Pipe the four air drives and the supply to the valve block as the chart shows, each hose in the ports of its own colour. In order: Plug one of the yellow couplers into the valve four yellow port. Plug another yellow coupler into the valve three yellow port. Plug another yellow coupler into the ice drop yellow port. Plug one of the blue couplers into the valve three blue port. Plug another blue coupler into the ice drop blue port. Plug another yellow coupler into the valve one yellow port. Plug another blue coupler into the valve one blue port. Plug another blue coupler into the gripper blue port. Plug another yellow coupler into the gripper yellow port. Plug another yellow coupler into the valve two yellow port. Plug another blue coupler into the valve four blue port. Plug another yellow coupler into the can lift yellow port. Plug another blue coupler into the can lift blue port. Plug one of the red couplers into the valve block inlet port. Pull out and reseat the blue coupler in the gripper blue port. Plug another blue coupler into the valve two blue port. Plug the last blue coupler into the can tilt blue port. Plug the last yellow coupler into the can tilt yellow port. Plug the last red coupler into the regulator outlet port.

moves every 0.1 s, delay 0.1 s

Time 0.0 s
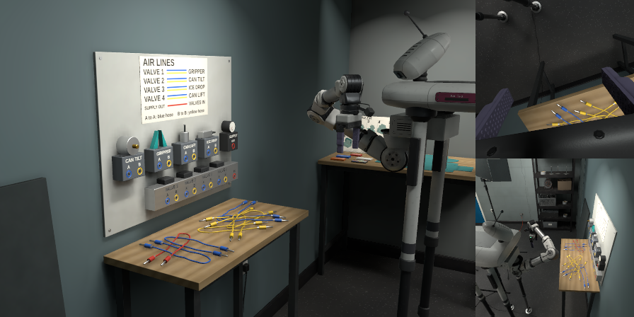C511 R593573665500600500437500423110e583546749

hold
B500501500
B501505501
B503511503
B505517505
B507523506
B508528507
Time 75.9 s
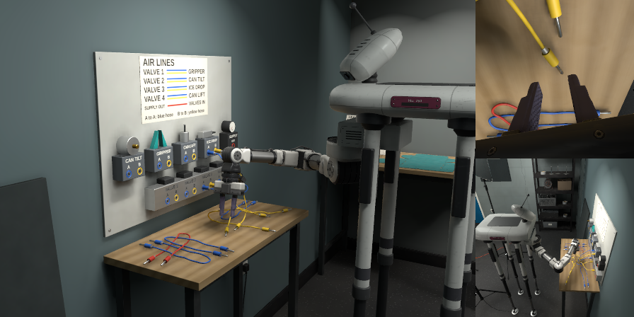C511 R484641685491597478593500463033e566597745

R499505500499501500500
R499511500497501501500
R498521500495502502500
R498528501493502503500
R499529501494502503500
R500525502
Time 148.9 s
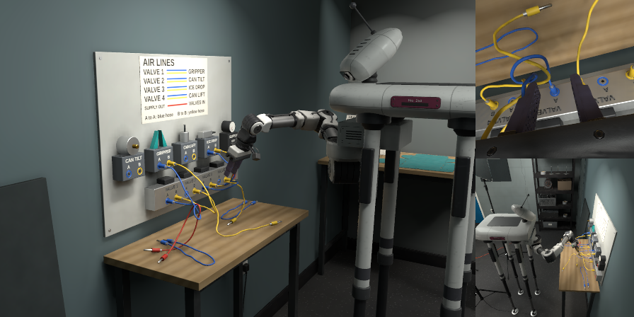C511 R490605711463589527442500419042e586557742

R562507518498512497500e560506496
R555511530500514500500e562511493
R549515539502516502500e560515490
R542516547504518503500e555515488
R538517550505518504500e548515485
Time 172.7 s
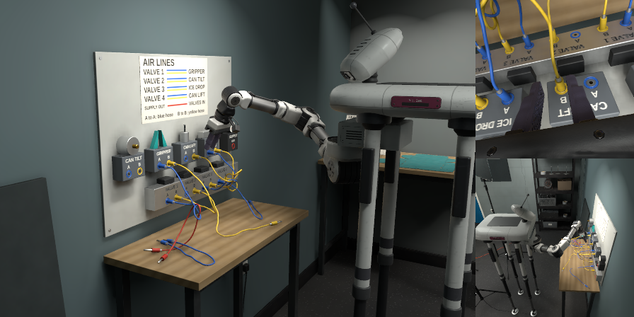C511 R467579713460588524448500415036e567554738

R493506506500500500500
R508498500
R527489499500501501500e523494504
R539485504500502501500e534494505
R544489521501504501500e544500508
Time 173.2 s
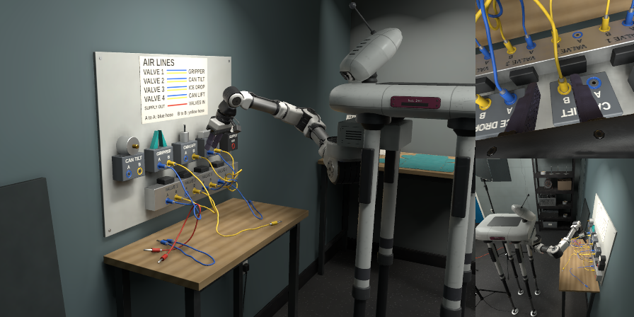C511 R469579714460588524448500415039e569555739

R545495537501506501500e548508509
R542499549501507501500e550511508
R539500553501507501500e547514506
R537502554501507501500e544515503
R537502554501507501500e541516501
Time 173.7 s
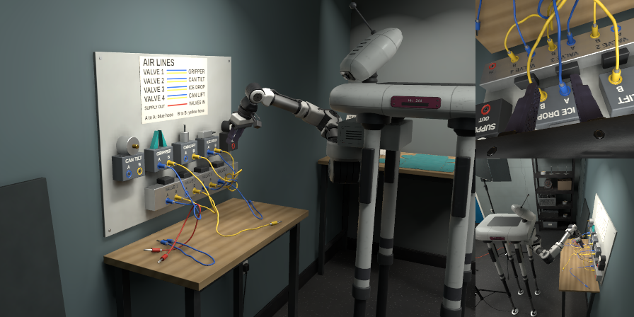C511 R490576732460587530440500420039e593558743

R537503555501507501500e539515499
R536502555501508501500e535515498
R535506554501508501500e533513496
R533511551501507501500
R528522546501506500500
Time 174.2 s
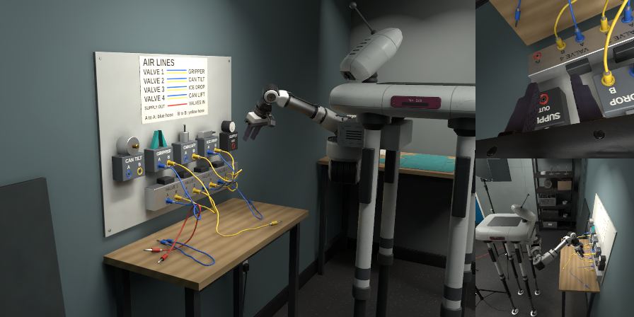C511 R508577759462585536430499428039e612566743

R522534539501506500500
R512545527501505501500e515526499
R504550517501504501500e513526499
R498552509501503500500e505526501
R495553505501502500500e503527501
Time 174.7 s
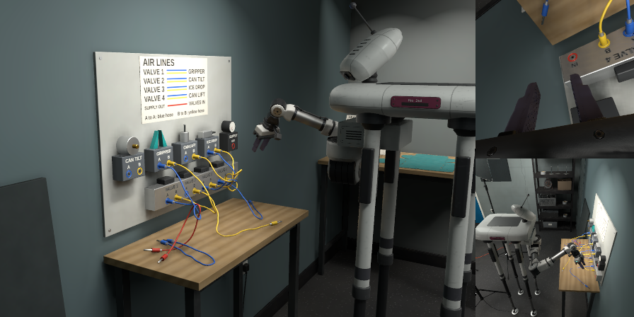C511 R518595777465584540424499435039e622578742

R494553503500502500500e502528501
R495553504500502501500
R495552504500502501500e501528499
R494553504501502500500e499526499
R495551504501502500500e499525498
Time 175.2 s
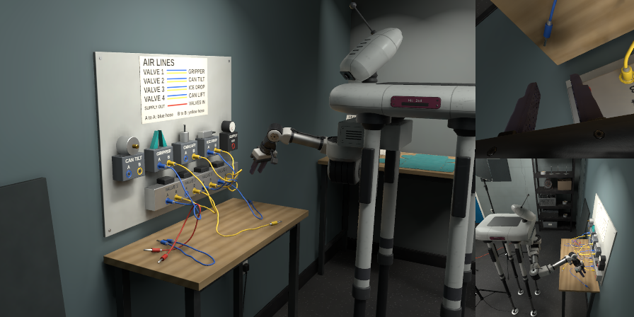C511 R515621779466584542422499438039e622593742

R495548503500502500500e498525498
R497537503
R497525502500501500500
R499511501
R500504499
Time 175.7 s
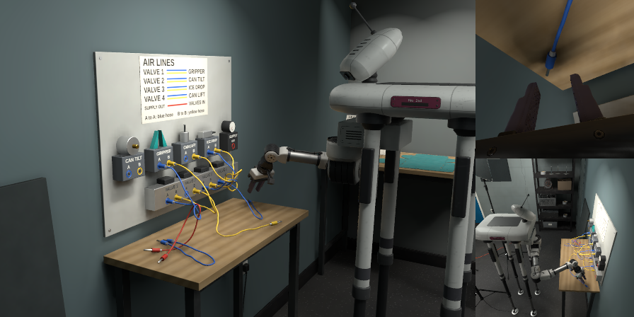C511 R513642781467584543420500440039e621603741

hold
hold
hold
R498504503
R497509507500500500497
R495518512
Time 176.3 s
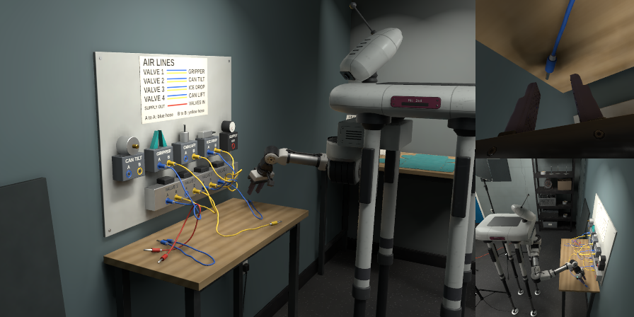C511 R513644781467584544420500440039e621604741

R494523514500501500500
R494525512e493511500
R496523507e497509499
R499519503e499506499
R500514500
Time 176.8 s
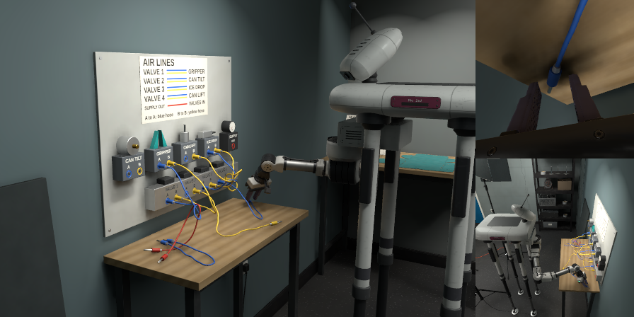C511 R510654787468584544419500441036e617609741

hold
R500504500
R500504500500500500500
R500504500500500500464
hold
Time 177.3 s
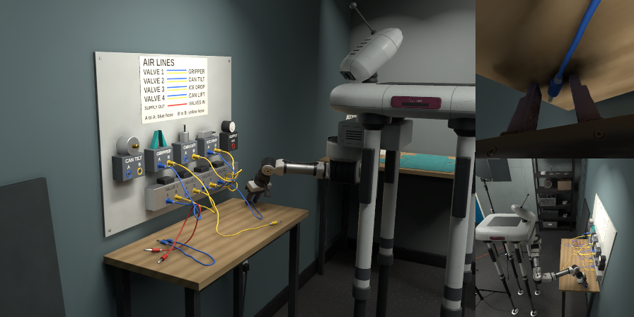C511 R510657787467583544419500441036e618610741

hold
hold
hold
hold
hold
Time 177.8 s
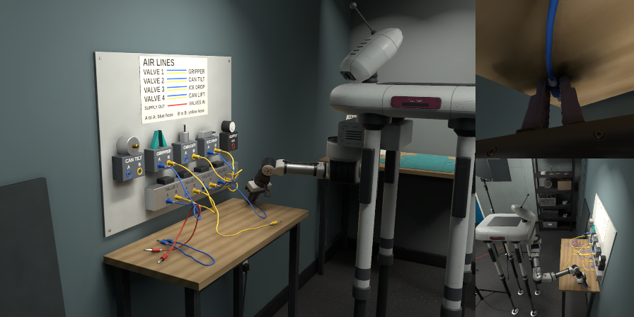C511 R510657786467583544419500441014e618611741

hold
R502496499500499499500
R505487497500498499500
R509468492500496500500
R514453487500494500500e519476498
R518445481500493500500e524472496
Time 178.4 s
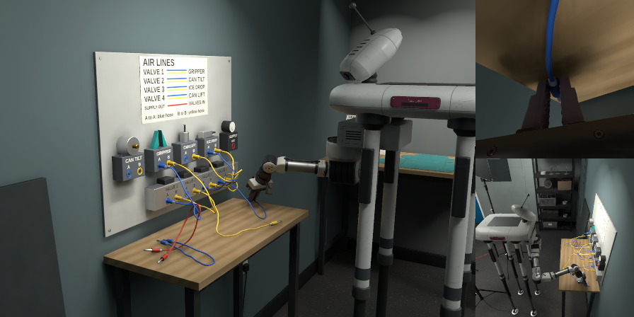C511 R512652785466584543421500439014e620608741

R521444476499492500500e525470494
R524444471499491500500
R526445469500491499500
R526447465500491499500
R524450462500491499500e523476487
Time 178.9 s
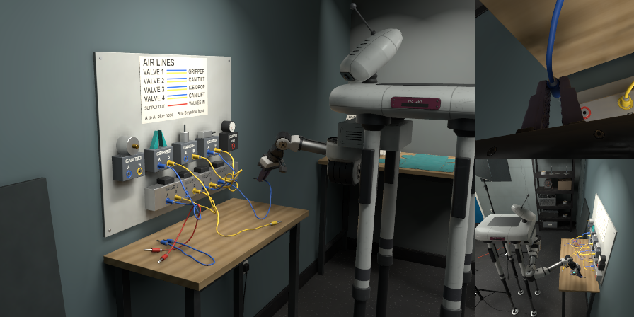C511 R523624773460583539430500428014e633595737

R518452457499491500500
R510455453499492500500
R500460447499493500500e501476499
R492466444500494500500e492471503
R484471441500495500500e482468508
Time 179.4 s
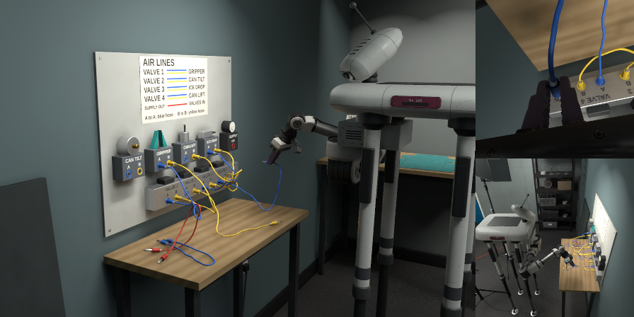C511 R530601751456583533441500420014e640584733

R478476440500496500500e471466512
R472479442499496500500e462462513
R467482444
R461484448499497500500
R455487451500498500500e437458507
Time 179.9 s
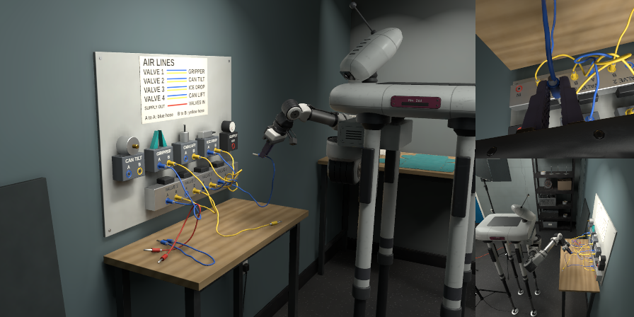C511 R518589722454584530446500416014e626566738

R449491458e426471508
R444494463500499500500e419483506
R440497468500499501500e414499505
R440501471e422497496
R444507477e432506494
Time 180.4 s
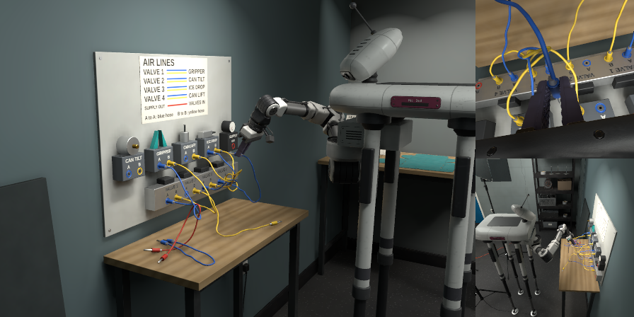C511 R493584702454584529448500415014e588553741

R449512485501500502500e443514494
R452515499e457518496
R455514510e471512496
R466510515
R478506513
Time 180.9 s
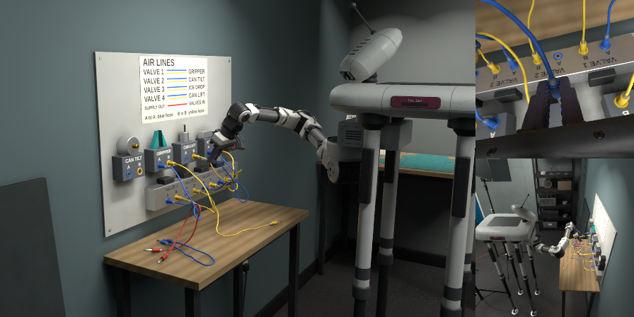C511 R467590696453583529448500415014e561558738

R489502509
hold
hold
hold
R499500501
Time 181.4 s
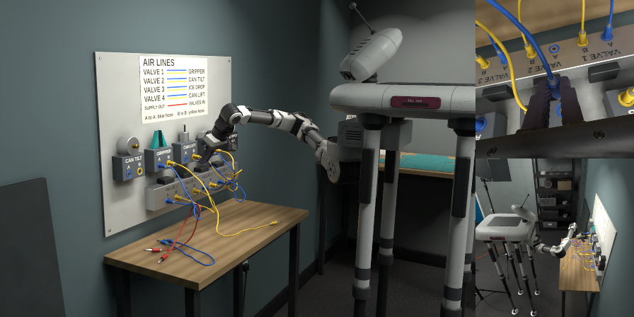C511 R461591700452583529448500415014e559560738

R493499505498500497500
R487497510496500494500
R485497511
R487499509499500498500
R491500506
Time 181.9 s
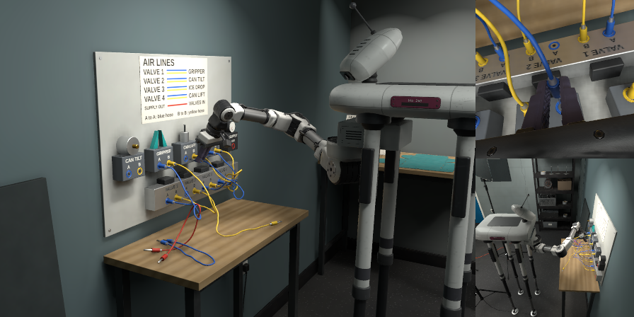C511 R456590703457586526448500415014e556560736

R493499505500500500500
R492499504e497498498
R491500505e495498497
R489500506e495499497
R489500507
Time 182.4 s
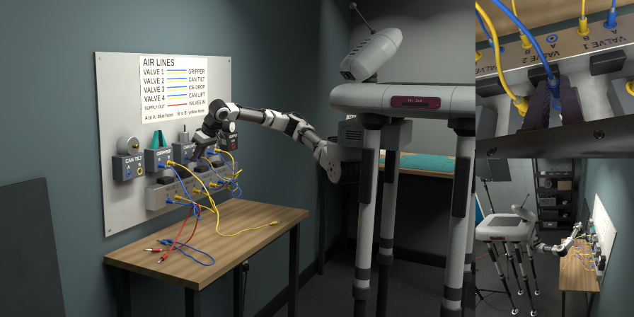C511 R452590706457586526448500415014e553560735

R492500506
hold
hold
hold
R495500504
R491500506
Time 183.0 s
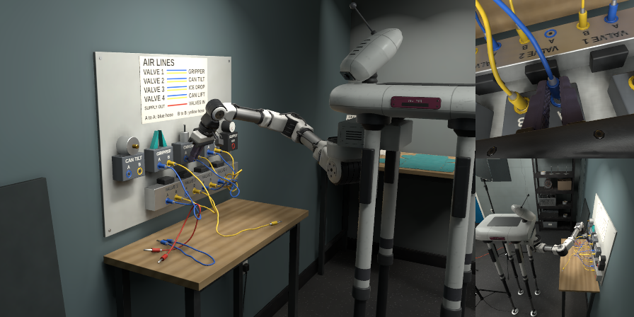C511 R450590707457587526448500414014e552560735

R488500508
R486500509
R489501508
hold
hold
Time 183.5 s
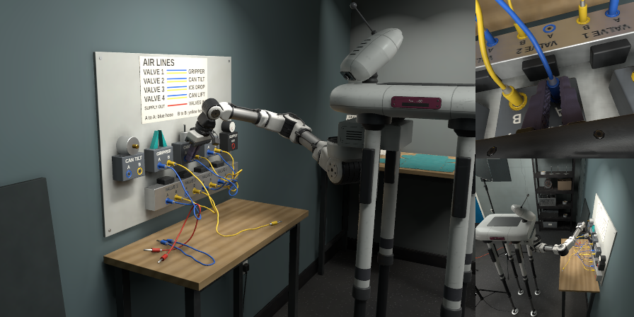C511 R447590709459587525448500414014e549561734

R497501503
R500501501501500502513
hold
hold
hold
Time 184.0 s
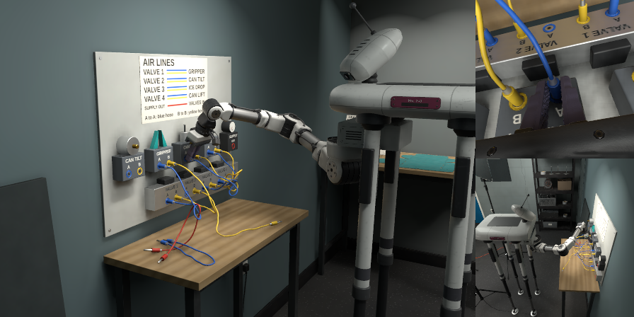C511 R447590709458587526448500414023e550561734

R501499500
hold
hold
hold
R504494497
R510487494e506490500
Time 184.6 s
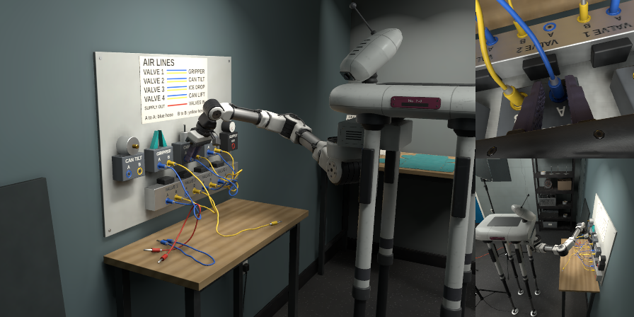C511 R447590709457586526448500415027e550561734

R521477488e511484500
R529473483500500500504e515482500
R528477483
R519486489500500500510
R502499499
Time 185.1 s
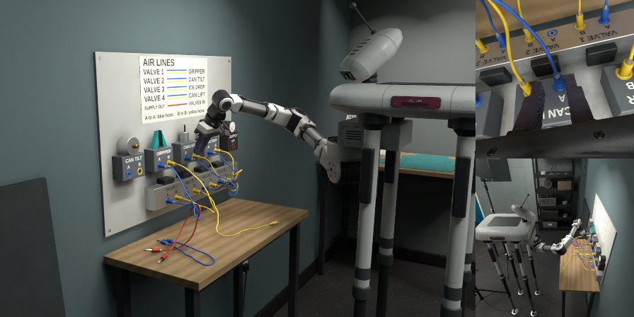C511 R457580703457586526448500414027e556555734

R490507506500500499505
R495504501
R508495488
R518487469500496500500e503490497
R519486455500491500500e498488494
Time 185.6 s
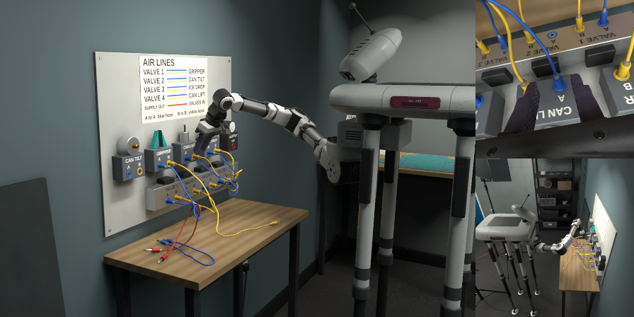C511 R458580702457587526448500414040e555555734

R508490443499485499500e486491489
R496496437499481498500e473496484
R486500434499478497500e464501480
R482502435499477497500e462502477
R480503435499477497500e461503474
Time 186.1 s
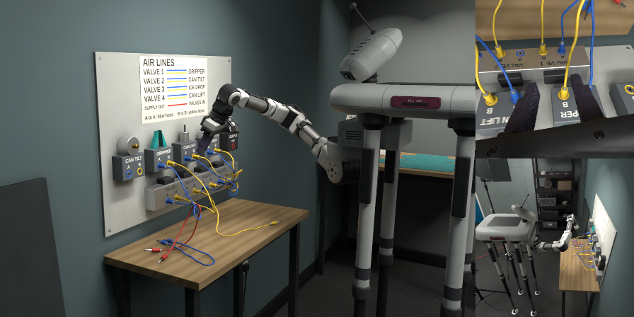C511 R460576674454588514472500404040e547552728

R480503435500477498500e461504471
R481504435500477498500e462505468
R481506437500477498500e464507467
R481515442500477498500e466512469
R481525448500478498500e470517473
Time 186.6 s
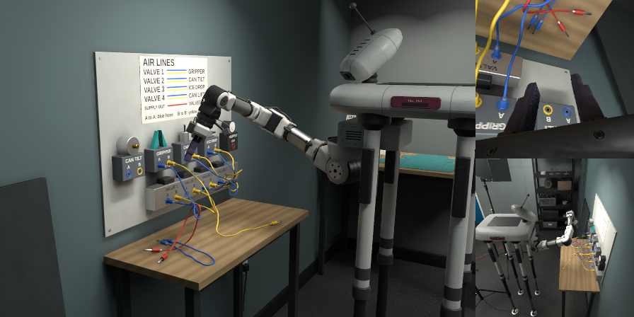C511 R450577642456590496511501401040e527553713

R483539462500481498500e476524482
R485547475500485499500e483529491
R488553488500489499500e489531500
R490554495500491499500e493532504
R491554499500492499500e495531505
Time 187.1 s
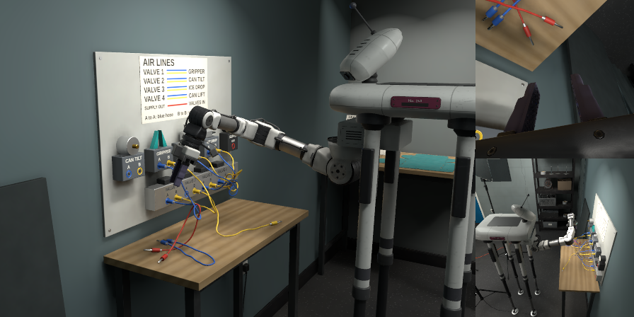C511 R442597624462591484540501408040e516565705

R491555500500492499500e497530505
R491554500500492500500
R491554499500492500500
R492553499500493499500e497531500
R492550499500493499500e498526499
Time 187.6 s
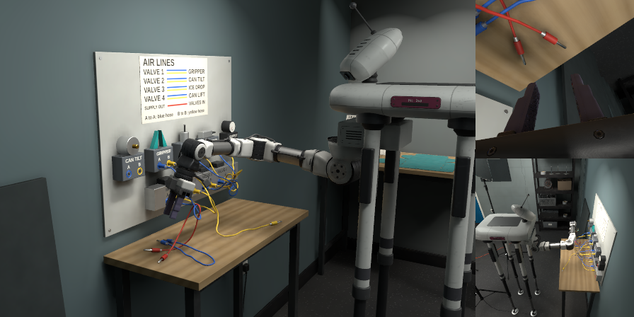C511 R437624624466592479553500415040e514581706

R494539499500494500500
R496527499500496500500
R498512500
hold
hold
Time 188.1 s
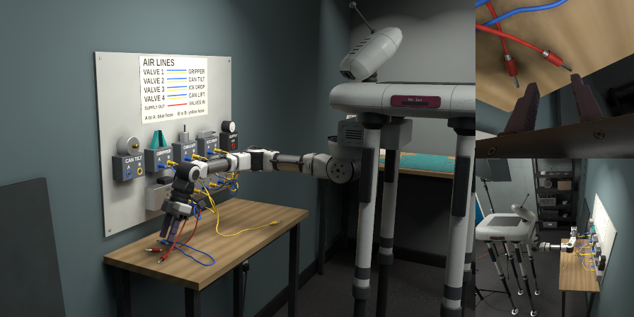C511 R435641624469592477560500420040e513590705

hold
R498505499499499502500
R497511498497499504500
R496522497494498508500
R494528496492497510500e511526513
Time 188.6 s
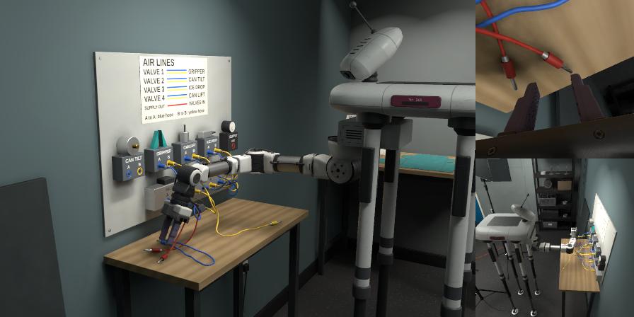C511 R434644623465590474561500420040e514592706

R495530497493497508500e509525509
R497525498496498505500
R499518499
R500514500
R500508501
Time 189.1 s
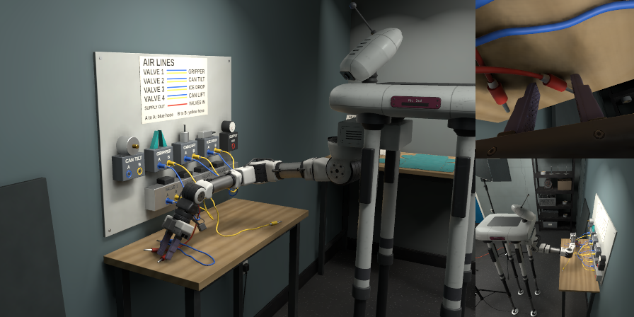C511 R432656622458584466563500423040e517603709

hold
hold
R500504500501500500460
hold
hold
hold
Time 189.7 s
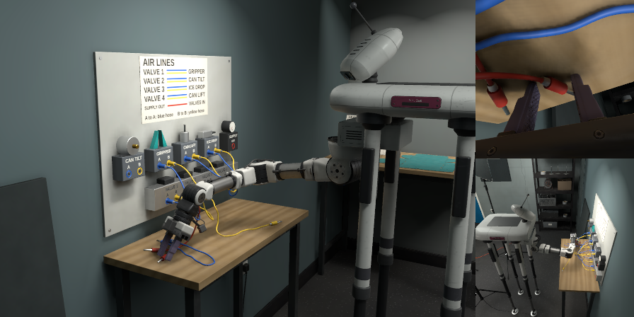C511 R432657622457583465563500423040e518604710

R497504504501501500500
hold
hold
R498504502
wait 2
R499498502
R499489501
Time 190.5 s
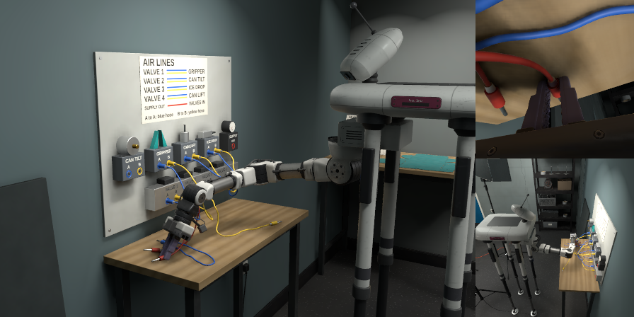C511 R433657622457583465563500423014e518604709

R501472498e497481501
R503458495
R504449494
R504448494
R504448494500501500500e497472498
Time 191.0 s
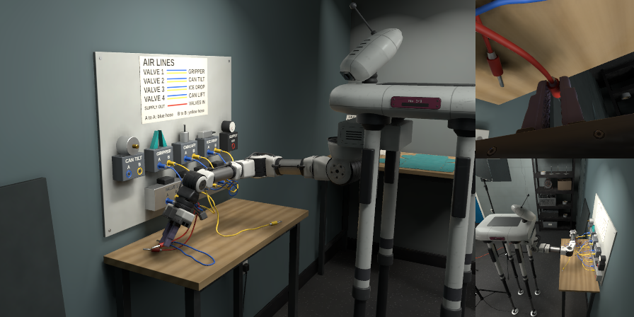C511 R433642620457584466563501422014e516596710

R504449493
R503450494499501501500
R502452494498502502500e499476497
R502453495498502502500e500474497
R503454494498502502500e500475496
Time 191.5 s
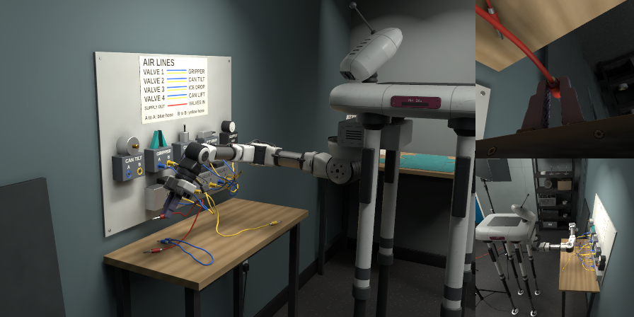C511 R435617617455583466561500421014e515584709

R503455495498502502500
R502456495498502503500
R502456496498502503500
R502456495498503503500e502479496
R502456495498503503500e502476494
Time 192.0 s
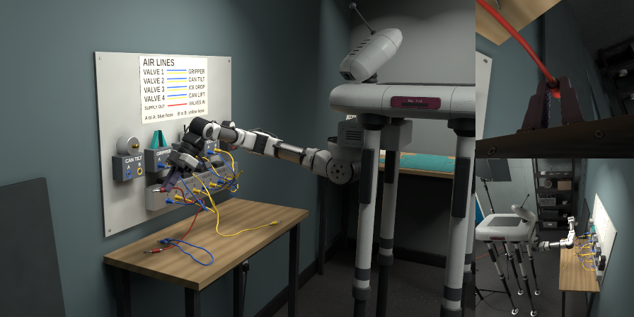C511 R436594615451579464559500419014e515573707

R502456494498503503500e502477493
R502456494498502503500e502479493
R502456495498502504500e502479492
R502455496498502504500e503478492
R503456495498503503500
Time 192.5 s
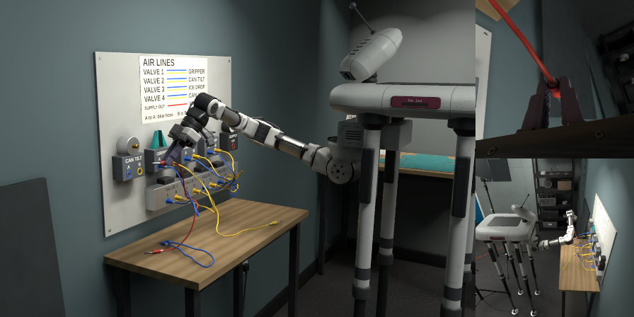C511 R438572612445575464555500417014e516562703

R502456495498503503500
R502458494498502503500e499486487
R502467496499502503500e495495488
R501477497499502502500
R500489499
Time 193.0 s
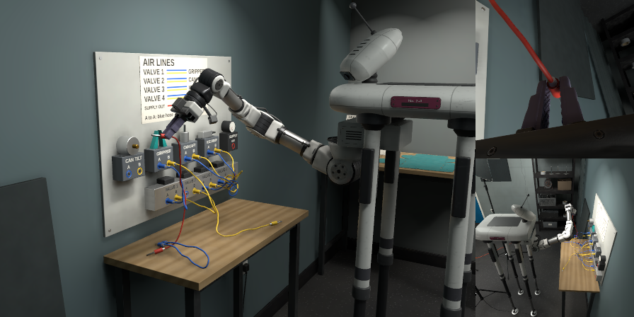C511 R439551610440571464552500414014e516554698

hold
hold
hold
hold
R501498499
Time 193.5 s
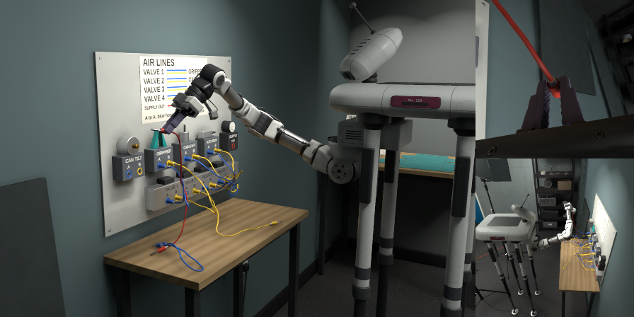C511 R439549610439571464551500414014e516554697

R502492499499500501500
R504484497498501503500
R507472496497502505500e499498496
R510463495496503507500e498497493
R511457494496503508500e499495492
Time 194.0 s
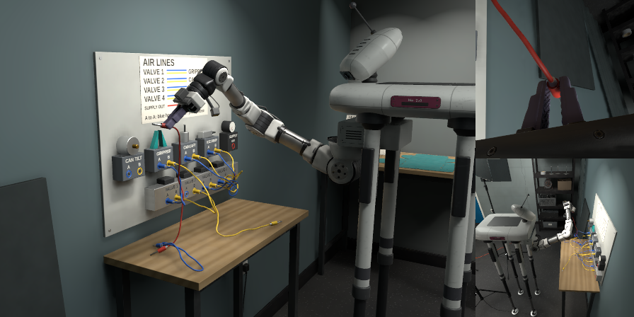C511 R440543609436567463550500413014e516552696

R510456494496503509500e498494489
R510456493495503509500e497495488
R511457494495503509500e495496485
R511456494496503509500e496494484
R511456494496503509500e496494482
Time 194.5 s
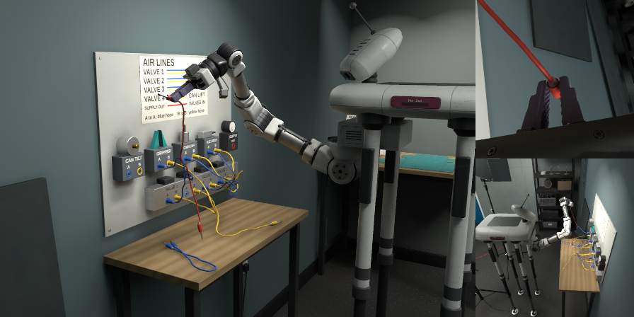C511 R446522606425555462545500411014e515550690

R511456493496503508500e500489484
R511457494496504508500e500489482
R511456494496504509500e500489481
R510457494496503509500e498492479
R510457493496503509500e500490478
